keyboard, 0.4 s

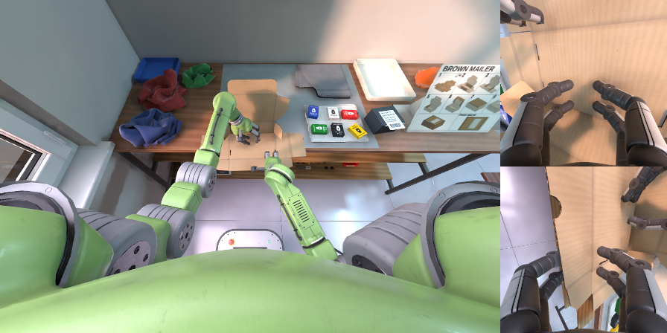R 92 706 362, -1 79 62, -1 -62 79, 42, tips 18 -30 147, 18 28 146, -18 28 147, -18 -28 147. L 9 701 492, 42 91 1, -91 42 -1, 28, tips 19 21 146, 18 -23 147, -18 -23 147, -18 23 146. Base. Head 0 64. Camera 726, 0 90 44, 100 0 0

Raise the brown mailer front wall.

R> a1 r14 w4 k4 x14 thumb 1 1 1 L> z9 thumb 0 1 0
